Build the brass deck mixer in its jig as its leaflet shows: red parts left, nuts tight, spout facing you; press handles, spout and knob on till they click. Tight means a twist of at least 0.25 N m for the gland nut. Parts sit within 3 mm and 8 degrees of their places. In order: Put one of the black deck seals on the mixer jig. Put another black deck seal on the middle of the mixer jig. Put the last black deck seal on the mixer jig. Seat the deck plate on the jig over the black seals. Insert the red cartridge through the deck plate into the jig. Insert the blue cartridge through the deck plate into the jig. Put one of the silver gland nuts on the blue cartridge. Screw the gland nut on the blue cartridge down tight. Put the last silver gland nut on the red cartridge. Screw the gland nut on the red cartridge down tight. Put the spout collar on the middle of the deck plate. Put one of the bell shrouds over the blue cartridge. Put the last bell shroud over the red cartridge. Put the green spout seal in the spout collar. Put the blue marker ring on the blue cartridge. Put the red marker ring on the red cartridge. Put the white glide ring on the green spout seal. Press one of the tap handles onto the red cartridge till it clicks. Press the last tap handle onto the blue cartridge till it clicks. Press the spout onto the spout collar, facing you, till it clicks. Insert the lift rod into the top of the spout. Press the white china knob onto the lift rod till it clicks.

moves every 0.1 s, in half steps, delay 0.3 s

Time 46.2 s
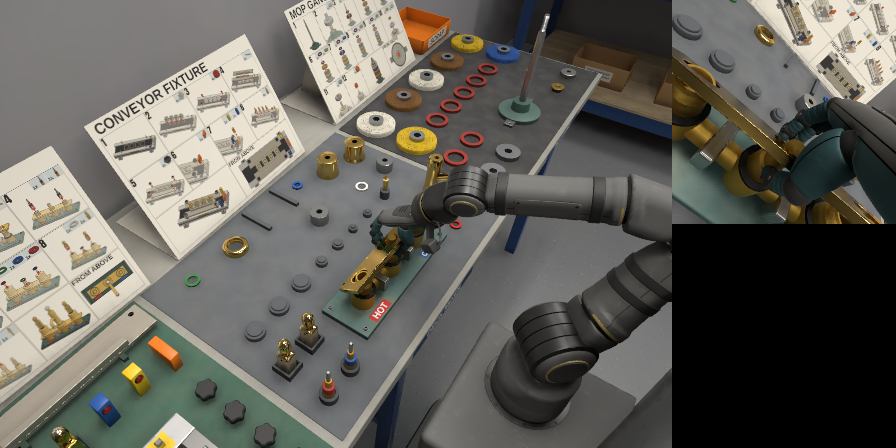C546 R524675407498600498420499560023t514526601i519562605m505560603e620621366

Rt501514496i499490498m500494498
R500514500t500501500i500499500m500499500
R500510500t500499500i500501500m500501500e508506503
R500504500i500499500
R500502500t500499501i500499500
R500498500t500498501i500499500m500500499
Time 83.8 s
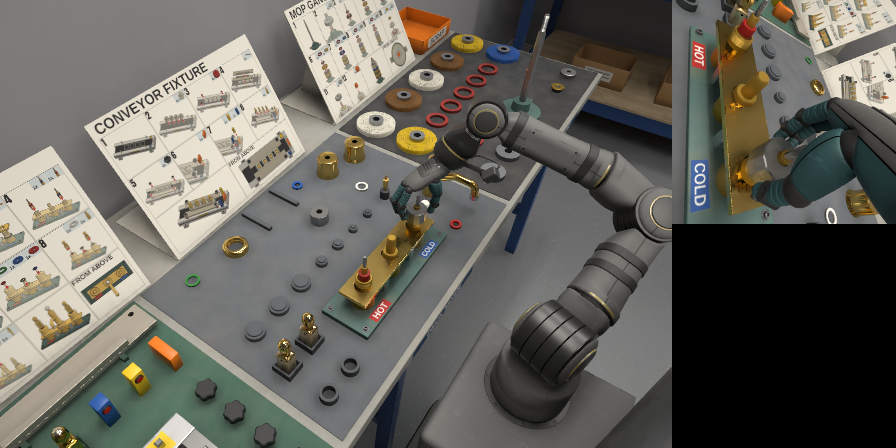C546 R537668425500600500406500465039t513513605i520565606m506565606e625648401

R500498500502624499500t502526493i498488497m499488496
R500498500500646500500t503531489i498485496m499485494e539404352
R498500501500652500500t503526491i498487496m500487495
R498500501501654502500t503524493i498486497m500486496e470386331
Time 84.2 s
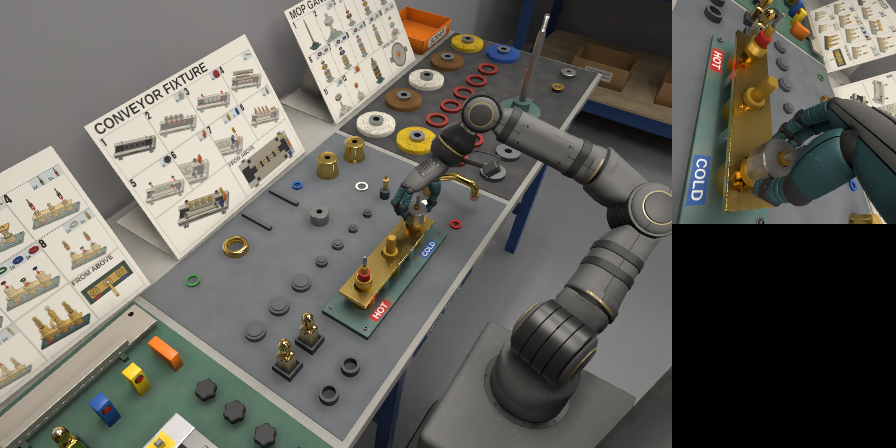C546 R537668425500600500401500484034t512516605i520562606m505563605e628643395

R498500501501654502500t503521494i498487497m500488496
R498500501501656502500t502519495i499489498m500489497e404400360
R499500503501656502500t502515496i499490498m500490497
R499500503500656500500t502513498i499492499m500492498
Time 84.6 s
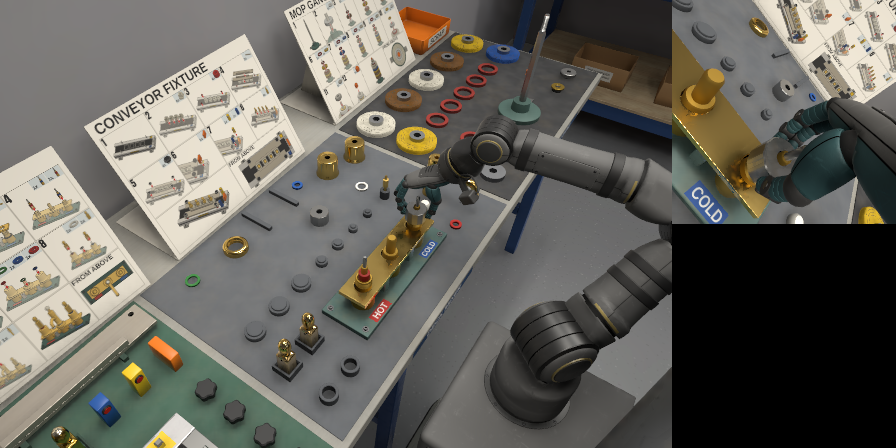C546 R537668425501600500421501561033t512517604i520563605m505563605e626626370

R499500503502656499500t502511498
R498500501502656499500t501511498i498493499
R498500501502654499500t501511498m500493498
R498500501502648499500t501508499i499495499m500495499
